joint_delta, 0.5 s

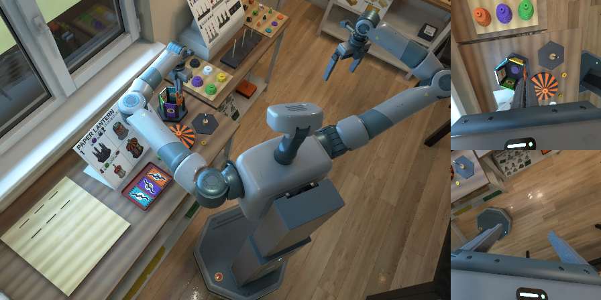R joints 13 112 12 119 -58 100 -148, 360 -484 475, 0 0 -100, 0 -100 0, 128. L joints 88 23 -88 77 -92 90 -3, 705 121 219, 0 -1 -100, -84 -55 0, 3. Torso joints 733. Base. Camera -291 456 1490, 42 -28 -87, -41 -91 9

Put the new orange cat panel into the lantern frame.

L448494479487461451496497 B500500500
